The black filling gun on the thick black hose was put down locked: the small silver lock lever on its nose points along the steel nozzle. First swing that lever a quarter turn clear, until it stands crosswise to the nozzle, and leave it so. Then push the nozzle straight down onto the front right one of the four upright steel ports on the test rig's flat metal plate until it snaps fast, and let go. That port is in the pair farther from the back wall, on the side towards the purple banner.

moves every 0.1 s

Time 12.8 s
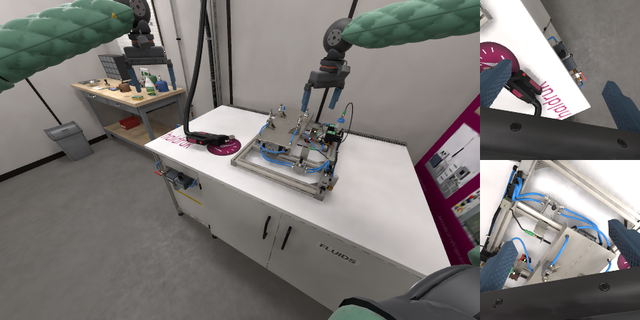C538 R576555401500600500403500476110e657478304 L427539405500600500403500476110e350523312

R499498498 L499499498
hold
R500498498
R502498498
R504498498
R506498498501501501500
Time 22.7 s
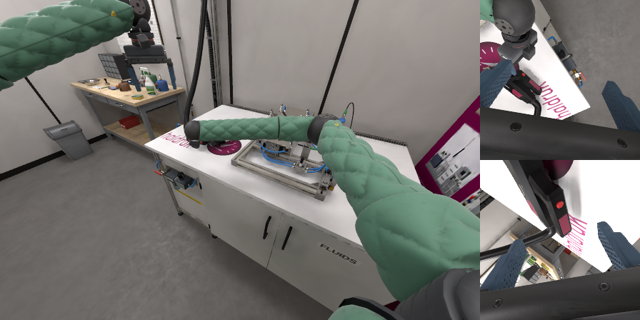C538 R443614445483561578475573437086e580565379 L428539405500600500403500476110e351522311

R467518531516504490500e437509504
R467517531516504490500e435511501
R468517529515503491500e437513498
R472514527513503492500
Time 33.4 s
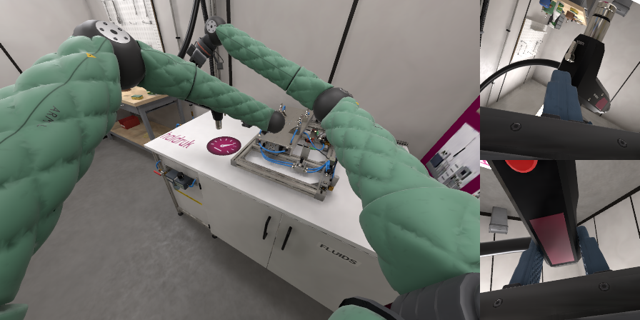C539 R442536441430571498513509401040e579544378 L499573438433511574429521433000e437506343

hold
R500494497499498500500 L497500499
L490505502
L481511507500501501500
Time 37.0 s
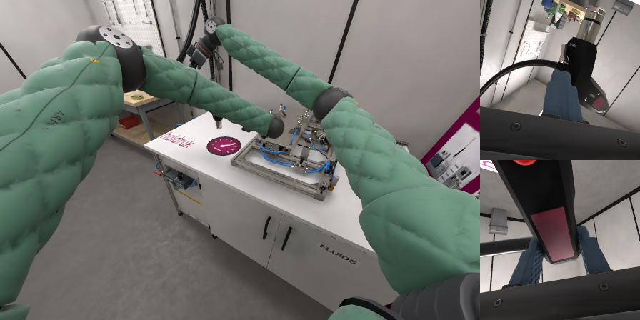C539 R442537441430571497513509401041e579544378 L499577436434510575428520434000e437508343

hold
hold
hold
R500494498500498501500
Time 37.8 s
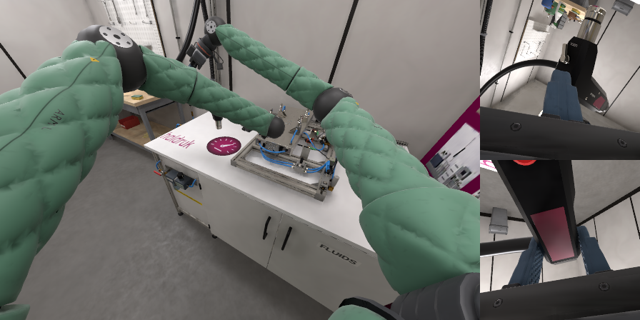C539 R442537441430571498513509401041e579544378 L499577436434509575428520434000e437508343

L499498498500500500537
R500494497500498501500 L498498499501500498500
R501494496500497501500 L497498501502499495500
R501494496500496501500 L495498502504499491500
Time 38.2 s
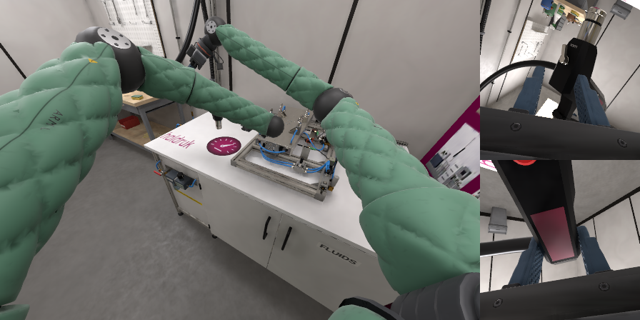C539 R442537441430571497514510401041e579544378 L499577437434511575429523434037e436509344

R501494495500496501500 L495498503505499487500
R501494495500496501500 L494498504505499485500
R502494494499495501500 L493498505506498484500e491515504
R502494494499494501500 L493498505506498484500e495508502
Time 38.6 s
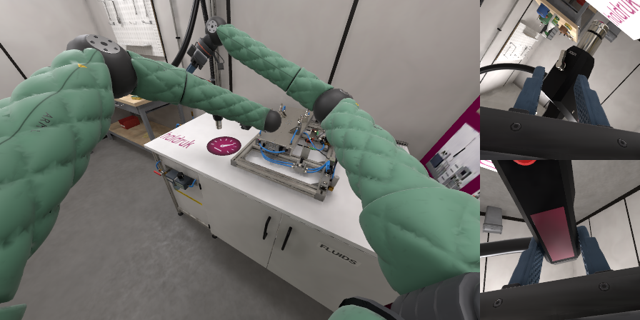C539 R442537439430571494518509402041e579545378 L496577440436520574439545435037e430511344

R503494493500494501500 L495498505506498483500e494507501
R503493493500494501500 L494498504506498483500
R502493493499494501500 L494498505506498483500
R500494495499494501500 L494498505506499484500
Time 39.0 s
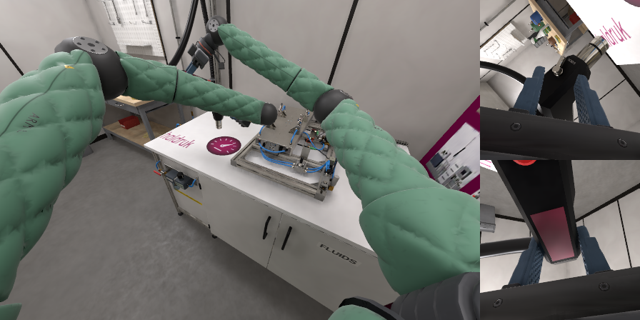C539 R443536438430571491522510403041e579545378 L494576443440529574455564438037e424512344

R500495495499494500500e490499501 L493498505506499484500
R501494495499495500500e491499501 L494498505506498484500
R502493495499495500500e490502501 L494497505506498484500
Re489506502 L495497505506499484500
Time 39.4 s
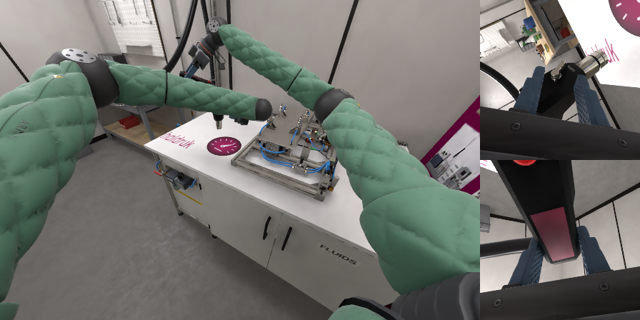C539 R444537437430571489525510404041e580545378 L492577445445535576471577443037e417517344

L495498505506499483500
L495498505506498483500
L494497506507498483500
L494497505506498485500
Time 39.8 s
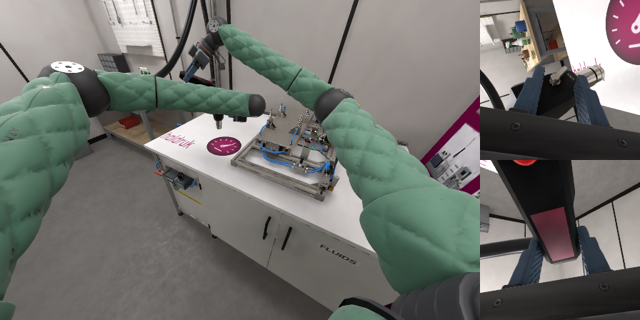C539 R444537437430571489525510404041e580545378 L490577449453542578495587451037e409523343

L495497505506499485500
L496497503505499488500
L497498502503499491500
L499497500502500495500
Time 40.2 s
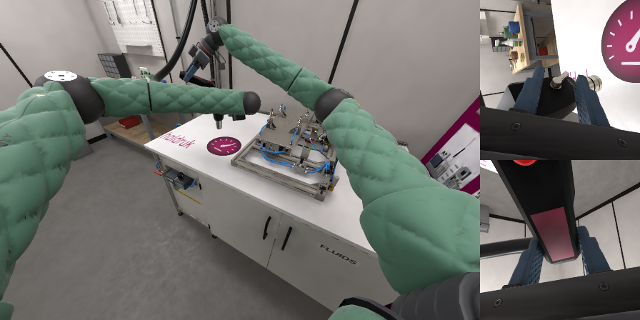C539 R444537437430571489525510404041e581545378 L489576451459545580511589456037e404527343

L499498499501500498500
hold
hold
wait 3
R501493496
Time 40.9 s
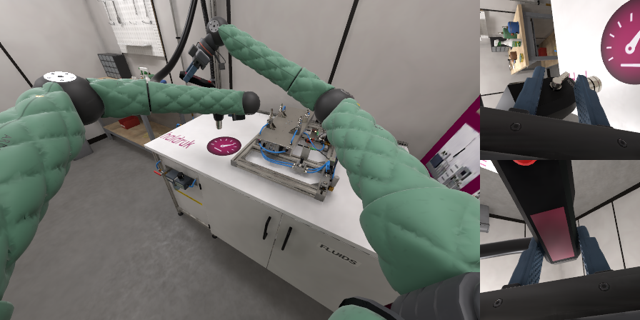C539 R444537437430571489525510404041e580545378 L489576451459544580511589456037e403527343

hold
hold
hold
L494501502
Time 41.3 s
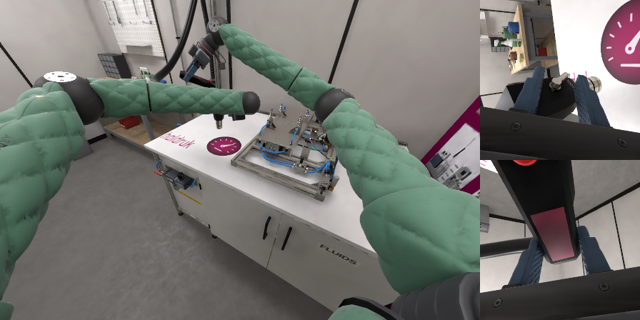C539 R444537437430571489525510404041e581545378 L489576451460544580511589456037e403527343

L489503507
L487504509499501500500
L488504507
L493502503
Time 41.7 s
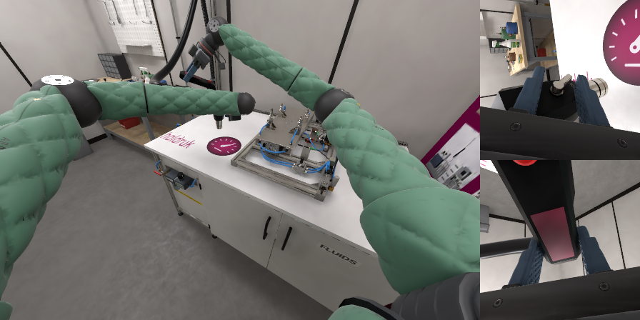C539 R444537437431571489525509404041e581545378 L484579455460545580511589455037e401529342

hold
R501494497 L500497498
hold
L499498498500500500470
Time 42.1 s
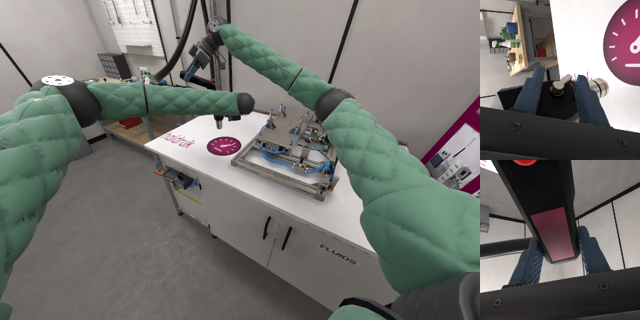C539 R444537437430571489525510404041e581545378 L484579455460545580511589455037e401529342

hold
L499498498499500499500
hold
hold
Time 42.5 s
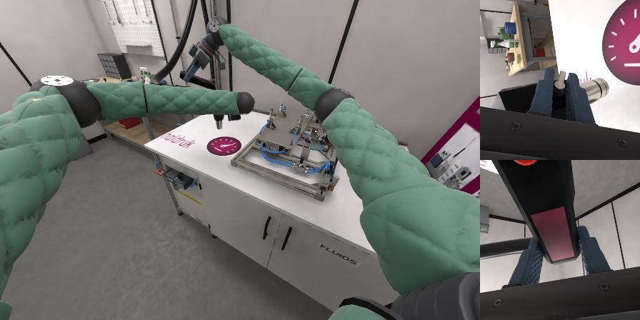C539 R444537437431571488525509404041e581545378 L484579455460546579511588454015e401529342

R500494497500497501500
L500498498501499500500
L499498499503499500500
L499497499506500501500
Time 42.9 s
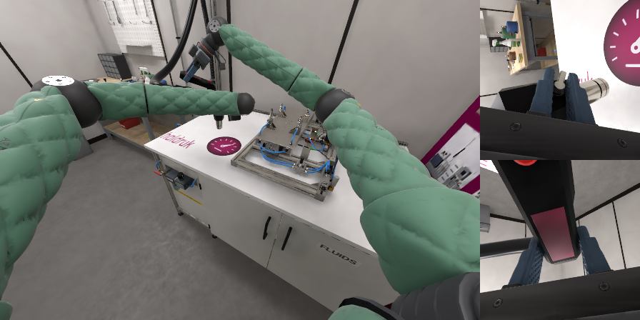C539 R444537437430571489525510404041e581545378 L484579455460544580511589457016e401529343

L499497499511500502500
L500496498514500503500
L500496499516500504500e513501504
L500495499518500504500e519491504
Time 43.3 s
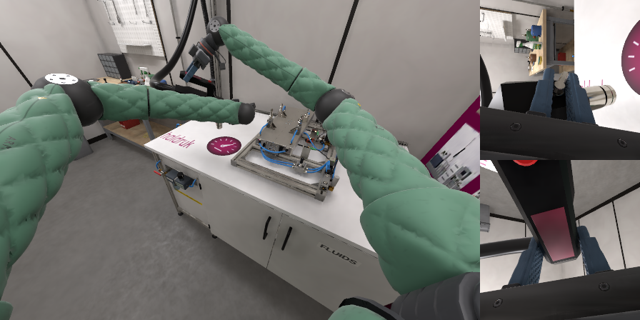C539 R444537437430571489525510404041e581545378 L484578455458528586507596472016e403528343

L500495498518500504500e522488504
L499495498518500504500e524488504
L499495498517500504500e528491505
L499495498518500504500e535490506
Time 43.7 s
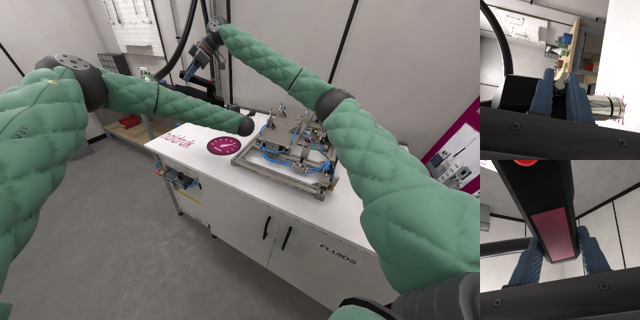C539 R444536437430571489525510404041e581545378 L484577455458499591500600501015e411519343

L500495498519499504500e545485505
L500495498518499504500e552484504
L500495497517500504500e550491504
L499495497516500504500e544499504
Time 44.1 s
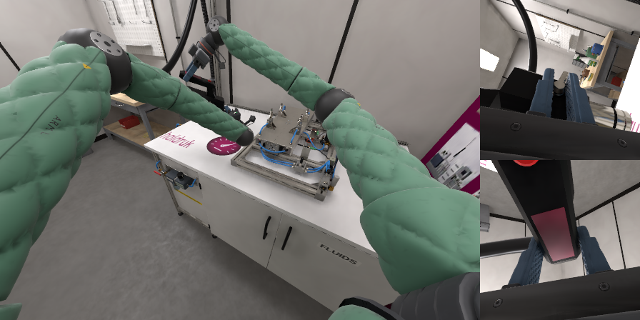C539 R444536437430571489525510404041e580545378 L484576455458474587494596526016e429509343

L499495497513499503500e536507505
L499496498510499502500e528512505
L498496498506500501500e517513505
hold
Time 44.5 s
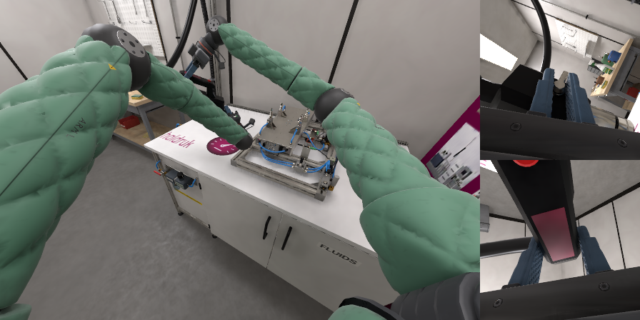C539 R444536437430571489525510404041e580544378 L483575455459462583491592538015e439508343

hold
hold
L499497498501500500521
hold
hold
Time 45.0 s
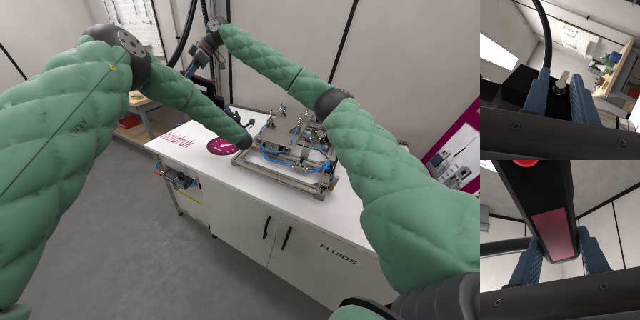C539 R444536437430571489525510404041e580545378 L484575455459462583491592538035e440508343

hold
hold
L499498498
hold
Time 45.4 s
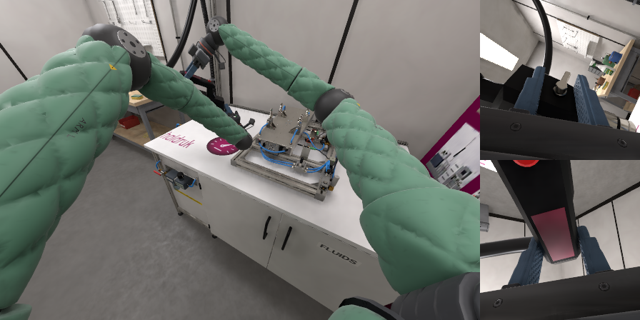C539 R444536437430571489525510404041e580545378 L483575455459462583491592538036e440508343

hold
L499499497499500499500
L501500494496499499500
L503500491493499498500
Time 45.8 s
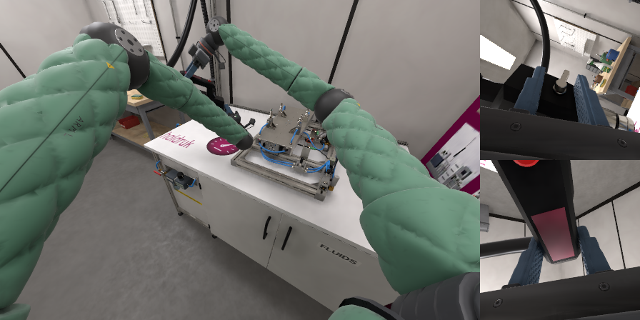C539 R444536437430571489525510404041e580545378 L484576454458465584492593535036e439507343

R501494497500496500500 L505500487491500497500
L505501486490500497500
R500494497499497500500 L506502485489500498500
L506502485488501498500
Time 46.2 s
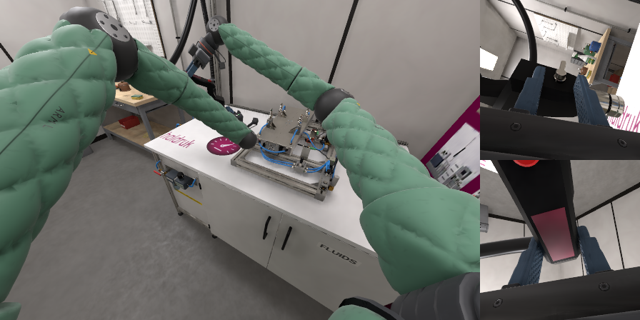C539 R444536437431571488526510404041e580544378 L486577449457478588495597522036e436502341

L508501483486503498500
R501493498 L510501480484505499500
R507487498 L511499478483508499500
R514481499499497500500 L512500477483509499500e486486492
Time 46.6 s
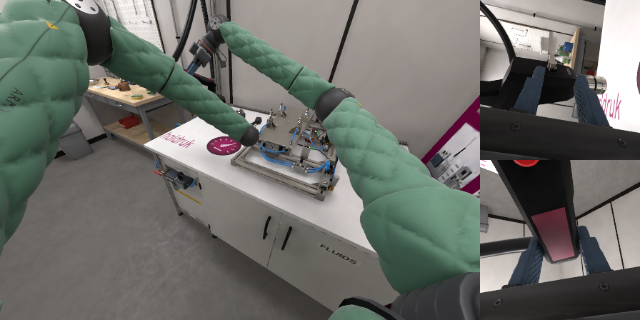C539 R446534437431571488526509404041e581544378 L491578441466503594498600496036e430494337

R520476501498496500500 L512500477484509500500
R523473502 L514500477483509501500
R523473502499496501500 L514501480485511502500
R523474502499497501500 L515502481487513503500
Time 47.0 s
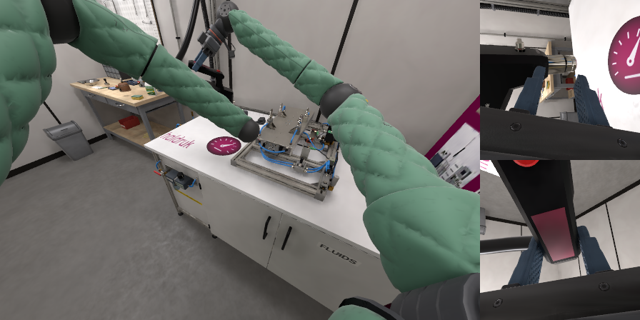C539 R454527439432572485528507404041e583541378 L497579433477522595494597477036e424485332

R526475503498497501500 L515503483489515504500
R529476503 L515503486491516505500e492496497
R533478503499497501500 L516503488493517506500e495497498
R536479503 L518503488494517506500e495500499
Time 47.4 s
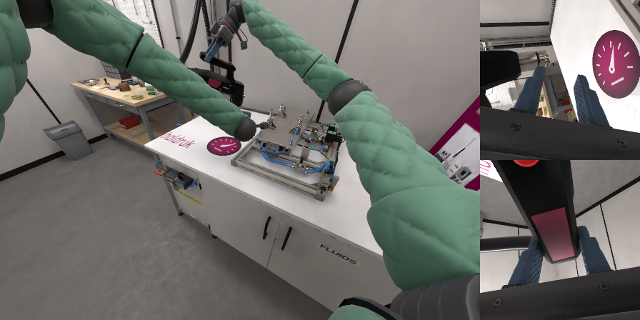C539 R467520440433572482530504405041e589538376 L504581427498534594480592466036e420480328

R539481504499498502500 L517504488494517506500e488507501
R542483505499498502500e517500496 L516503487495518506500e476520506
R543485505499498501500 L516504487496518506500e465530510
R543486505499498501500 L516504488497518506500e465537512
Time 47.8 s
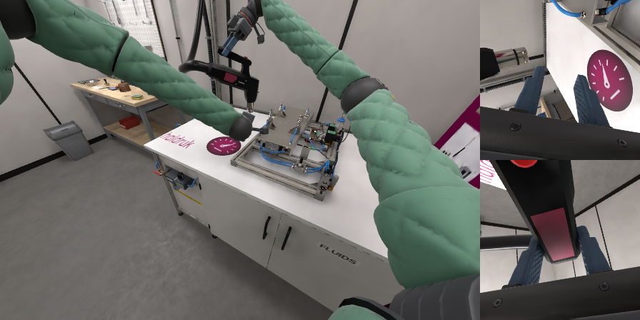C538 R486515443435573479532501405041e597536374 L512584422520542588461586468036e410484328

R544486505499498502500 L516505488499518506500e468541513
R546486505499498502500 L516505488501518505500e469543512
R547486505 L517505487502519505500e471545512
R545486504499499501500 L517505487503519505500e474546511
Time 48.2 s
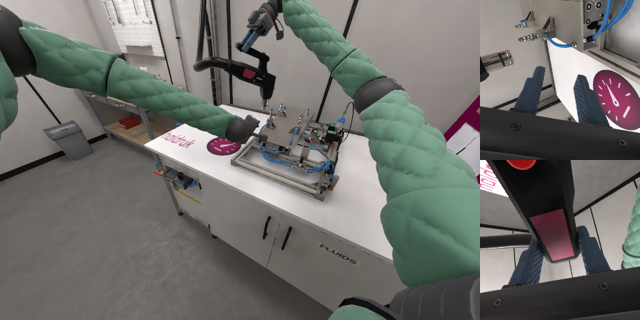C539 R506512446435572476534499406041e606536371 L520587417539544581446582482036e397498331

R546486504499499501500 L517505487503519505500e478545510
R545486504498499501500 L516506487503518505500e482541508
R546486505498499501500 L515505488503517505500e488534507
R544486505498499502500 L514505488503516505500e494526506
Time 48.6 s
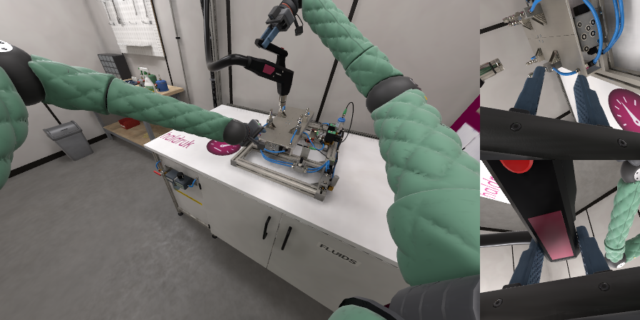C539 R523509448436572474535497406040e613534368 L526589413554544572438578498036e388512333

R544488505 L511503490503513504500e498518505
R544489504498499501500 L508501492502510502500e502513505
R541490503 Le502509504
R536492503498500501500
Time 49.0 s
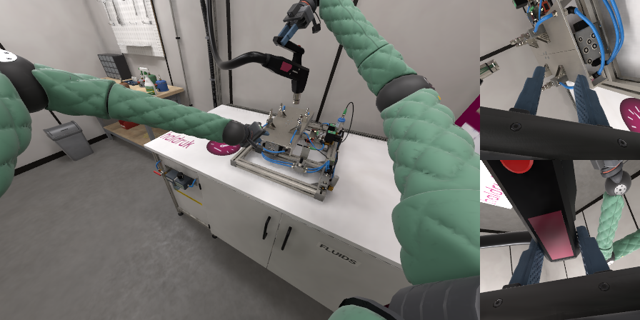C539 R543507450436572472537496407040e618532365 L530591410562545565435576509036e386516334

R532497502
R527502501
R523506501
R518507500
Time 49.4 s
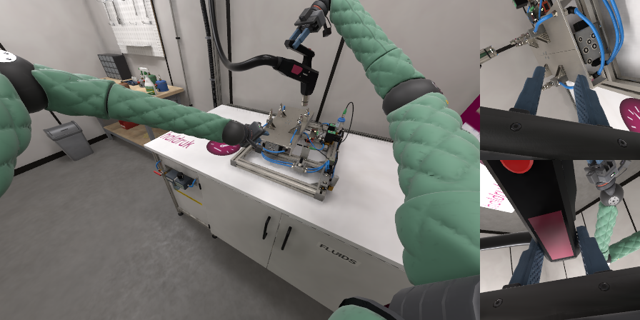C539 R555511452436572472537496407040e623534363 L529591410562545565435576509036e385516334

R510509499
R503508499
R500502498 L499498498
hold
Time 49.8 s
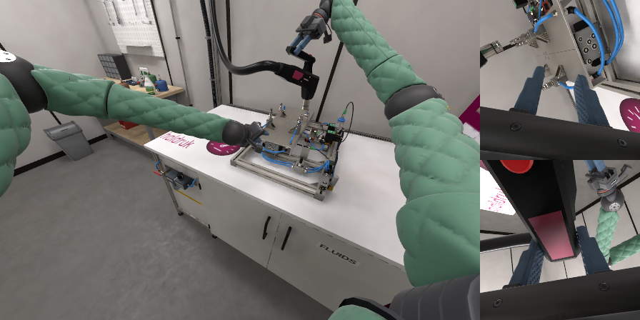C539 R556515452436571472536496407040e626538362 L529591410562545565435576509036e385516333

R500494498
R500494498e492496504
R500494498498501501500e493498503 Le506504503
R500493498498502500500
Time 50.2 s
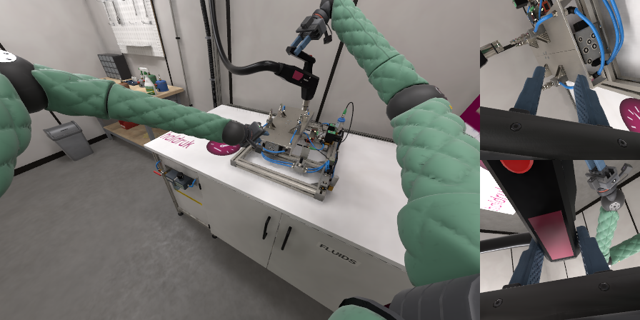C539 R556516452435571472536496407040e627538361 L529591410562545565435576509036e386516334

hold
hold
R500494498498501501500
hold
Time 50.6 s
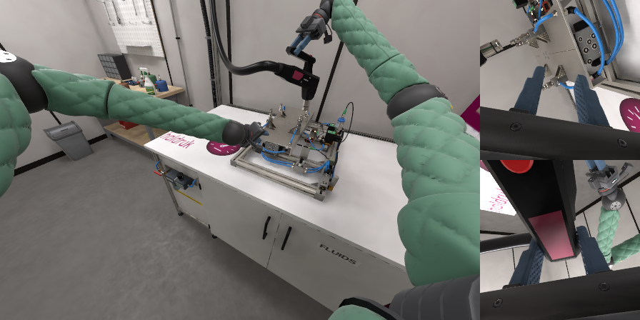C539 R556516452435571472535495406040e627537361 L529591410562545565435576509036e385516334

hold
L500498498
R500494498499502502500
R500495497500503504500
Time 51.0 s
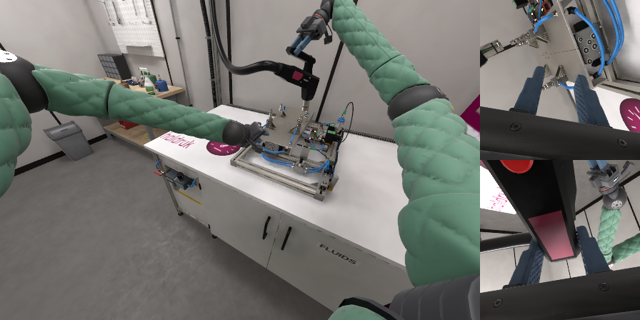C539 R556516452434570474534496406040e628538361 L530591410562545565435576509036e386516334

R500498496500503505500
R500500497500503504500
R500503498
R500504498499502501500
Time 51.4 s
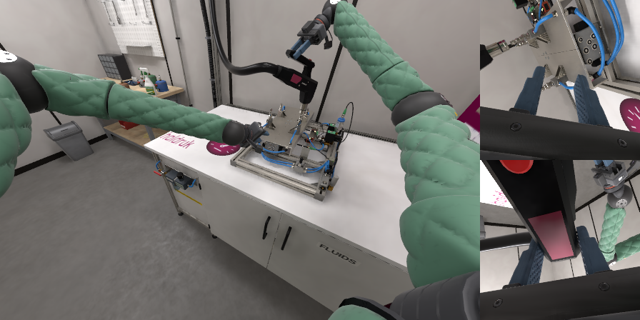C539 R556519451430568476531499405040e631542359 L529591410562545565435576509036e385516334

hold
hold
R500493498 L499498498
hold
hold
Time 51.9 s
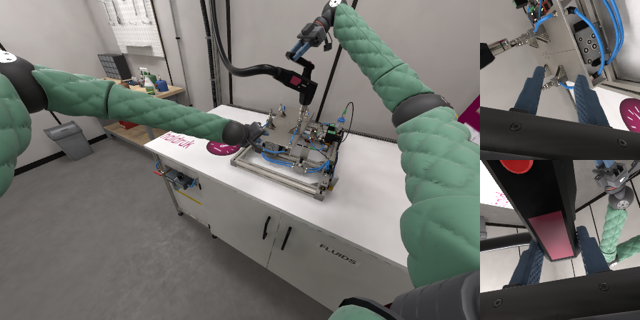C539 R556520451430568477531499405040e632543358 L529591410562545565435576509036e385516334

R499495499
R498496499
R498498499
R500498499
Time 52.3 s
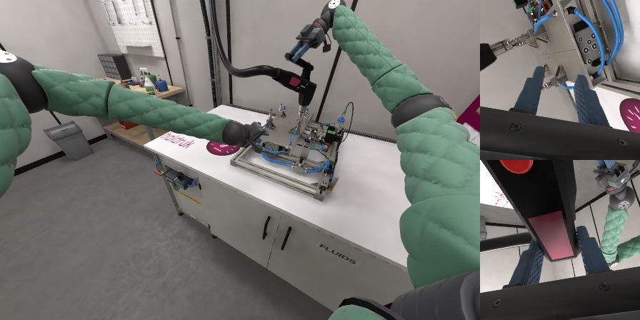C539 R555521452430568477531499405040e632544359 L529591410562545565435576509036e385516334

R501498498
R500497498
R500496498
hold
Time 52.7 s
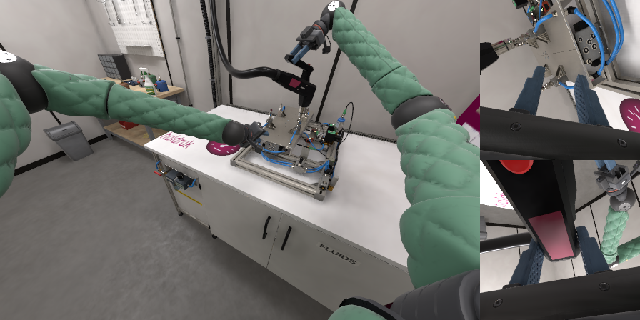C539 R556523452430568477531499405040e632544358 L529591410562545565435576509036e385516334

hold
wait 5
R499495498
R499496498
R499498498
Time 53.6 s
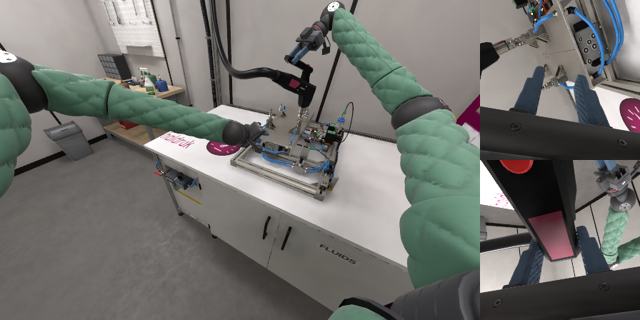C539 R555523452430568477531499405040e632545358 L529591410562545565435576509036e385516334

R500500498
R501504498
R502508499
R503512501
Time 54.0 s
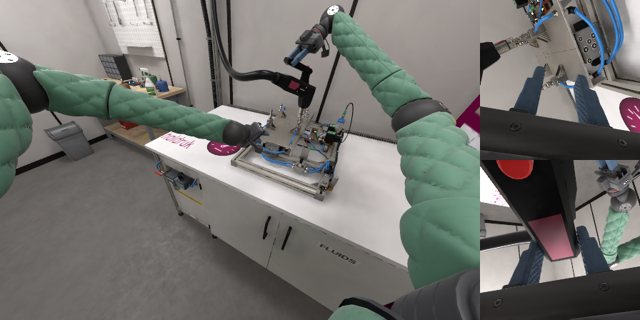C538 R555525452429566477531500405040e634547359 L530591411562545565436576509036e387517335

R504515502
R505516503
R506517504498501498500
R506519504e496503503 L500499500
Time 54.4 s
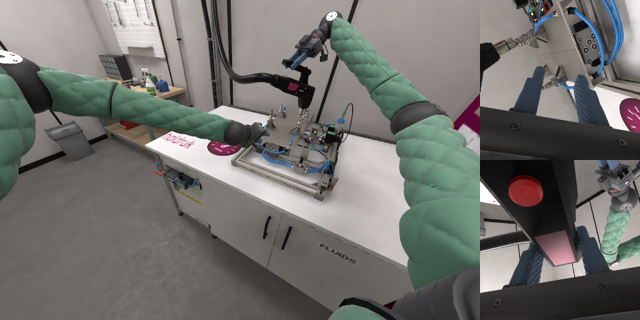C538 R555528453428565477531500405040e635549360 L531591412562545565436576509036e388517336

R506520503
R506516501
hold
R505502501
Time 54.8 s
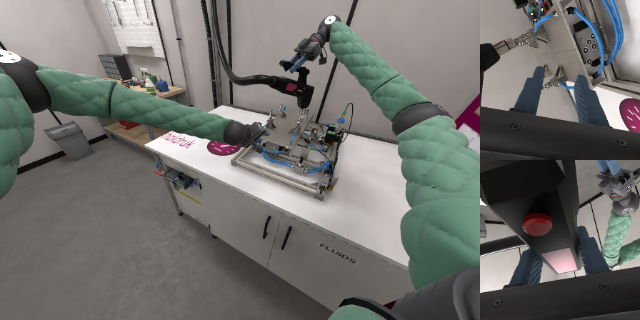C538 R555530452428566477530499405039e636549359 L530591412562545565435576509036e388517336

R505495501
R504492500
R503489498 L499497498
hold
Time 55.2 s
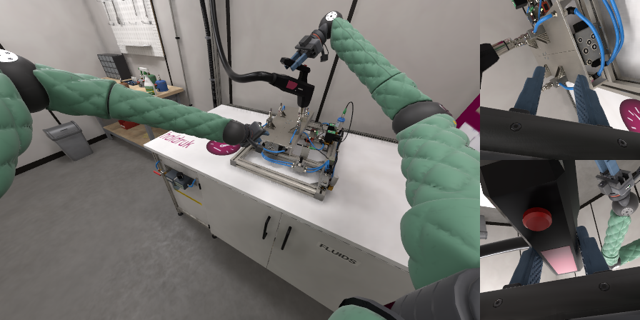C539 R556529452429566477530499405039e634548357 L530591411562545565435576509036e386516334

hold
L498497496
R499492497
hold
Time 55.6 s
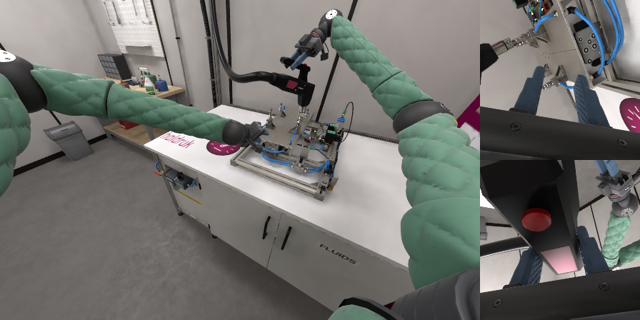C538 R555528451430567477531499405039e635547357 L529591410562545565436576509036e385516334

hold
R503491500498500502500 L500499499
R505487501498500503500
R506486500498500503500
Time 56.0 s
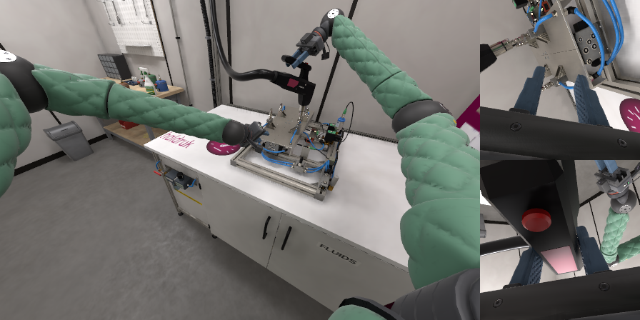C539 R557527452428565476531499405039e634547357 L529591410562545565435576509036e386516334

R506487500498500504500
R506488500498500504500
R506489500497501504500
R505491500496501504500
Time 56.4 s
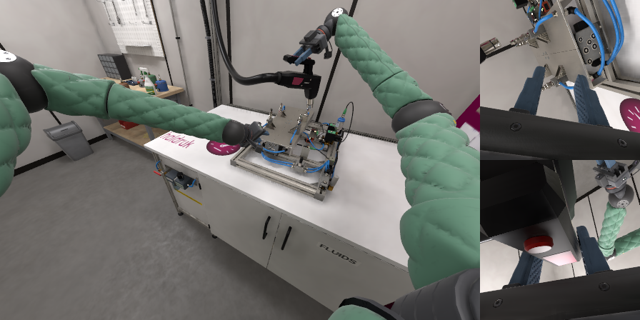C539 R559524453425561475531499405040e634547358 L529591410562545565435576509036e385516334

R505492500
R503493499498500502500
hold
R500494498
